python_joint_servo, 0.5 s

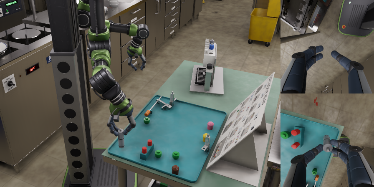R joints 82 -12 111 36 -89 107, 183 -526 999, -4 1 -100, -99 11 4, 15, tips 0 -17 144, 12 16 146, -12 14 146. L joints 2 -27 109 0 -110 0, 249 226 911, 19 1 -98, -98 -4 -19, 20, tips 0 19 145, 12 -18 147, -12 -18 147. Torso joints 841. Base. Camera 260 -1524 1772, 0 86 -51, 100 0 0
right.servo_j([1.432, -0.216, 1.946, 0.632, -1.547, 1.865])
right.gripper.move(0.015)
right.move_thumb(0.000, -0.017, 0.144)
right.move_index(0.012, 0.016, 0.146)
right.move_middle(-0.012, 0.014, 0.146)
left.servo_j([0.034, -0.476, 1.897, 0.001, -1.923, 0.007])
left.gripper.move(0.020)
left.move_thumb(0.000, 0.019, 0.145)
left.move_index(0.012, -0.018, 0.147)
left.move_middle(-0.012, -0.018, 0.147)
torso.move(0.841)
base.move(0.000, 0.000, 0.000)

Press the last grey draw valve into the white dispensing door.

right.servo_j([1.432, -0.211, 1.986, 0.632, -1.584, 1.892])
right.gripper.move(0.000)
right.move_thumb(0.000, -0.003, 0.138)
right.move_index(0.012, 0.002, 0.141)
right.move_middle(-0.012, 0.002, 0.141)
left.gripper.move(0.021)
